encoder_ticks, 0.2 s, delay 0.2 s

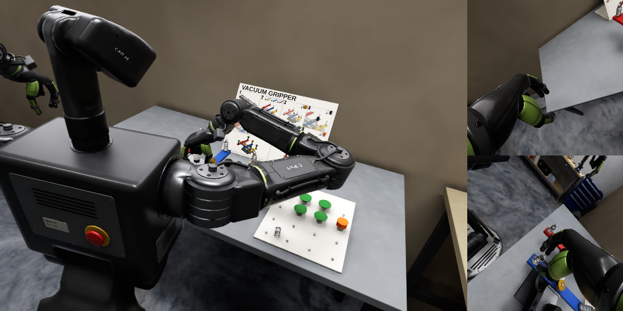R joints 82 49 -75 122 104 -66 -23, 351 -74 142, 0 0 -100, -5 100 0, 29, tips 15 25 124, 24 69 125, 6 69 125, -10 40 65, -21 39 59. L joints 84 104 -52 124 96 -82 23, 329 422 266, 0 0 -100, -100 0 0, 42, tips 15 -19 124, 23 -76 125, 6 -76 125, -10 -40 66, -21 -39 59. Torso joints 409. Base. Camera -358 -343 660, 83 18 -53, 25 -97 6
2983,2608,1193,3431,3233,1301,1788,29,15,25,124,24,69,125,6,69,125,-10,40,65,-21,39,59,3008,3231,1460,3461,3137,1117,2312,42,15,-19,124,23,-76,125,6,-76,125,-10,-40,66,-21,-39,59,409,0,0,2048

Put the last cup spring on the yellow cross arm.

3048,2687,1229,3445,3344,1245,1750,30,15,24,124,24,70,125,6,70,125,-10,40,66,-21,39,59,3010,3227,1465,3459,3139,1108,2314,43,15,-19,124,23,-76,125,6,-76,125,-10,-40,66,-22,-39,59,407,0,0,2048
